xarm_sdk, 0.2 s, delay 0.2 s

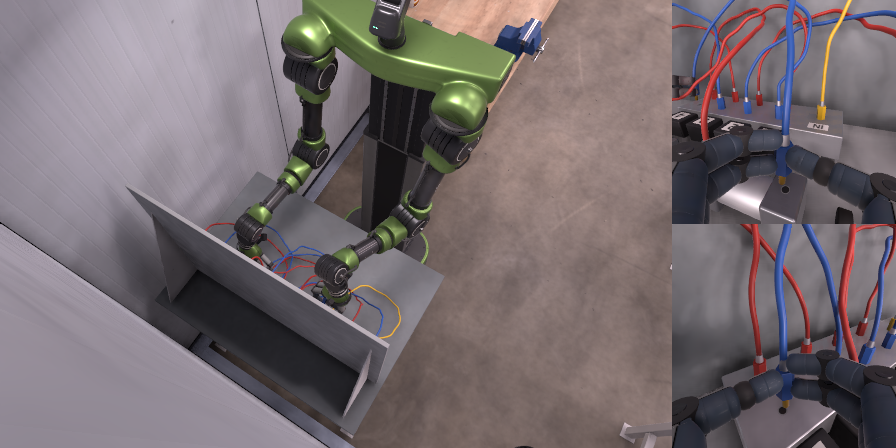R 526 -186 949, 22 54 -81, -12 84 53, 3, tips 0 -9 127, 12 10 130, -12 12 132. L 526 83 1087, 12 -36 -93, 11 93 -35, 3, tips 0 10 127, 12 -10 131, -12 -11 132. Base. Camera 880 404 2692, -34 -25 -91, -53 85 -3
right.set_servo_cartesian([525.7, -186.4, 949.2, 146.9, 14.7, 178.7])
right.set_gripper_position(21)
right.move_thumb(0.0, -9.4, 126.6)
right.move_index(11.5, 10.2, 130.4)
right.move_middle(-11.5, 11.6, 131.6)
left.set_servo_cartesian([525.8, 82.7, 1086.8, -159.4, 8.7, 176.4])
left.set_gripper_position(22)
left.move_thumb(0.0, 9.8, 126.7)
left.move_index(11.5, -9.6, 130.7)
left.move_middle(-11.5, -11.4, 131.7)
base.move(0.0, 0.0, 0.0)

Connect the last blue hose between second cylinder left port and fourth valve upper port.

right.set_servo_cartesian([529.3, -186.3, 948.2, 146.9, 11.1, 179.2])
right.set_gripper_position(0)
right.move_thumb(0.0, 8.6, 112.7)
right.move_index(11.5, -6.1, 119.6)
right.move_middle(-11.5, -7.4, 118.7)
left.set_servo_cartesian([534.3, 82.1, 1084.1, -159.3, 7.6, 179.4])
left.set_gripper_position(0)
left.move_thumb(0.0, -3.3, 118.6)
left.move_index(11.5, 2.3, 122.7)
left.move_middle(-11.5, 3.5, 122.7)
